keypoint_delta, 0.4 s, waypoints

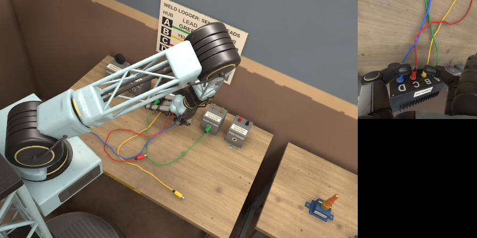R 110 1134 929, -34 91 25, -86 -41 30, 26, tips 0 -26 157, 30 122 160, 0 24 160, -30 125 156. Base. Camera 1227, 10 77 63, 99 -13 0

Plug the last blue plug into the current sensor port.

R365495513518506480501514443t500499500i500504496m500500500r500500500 B500500500
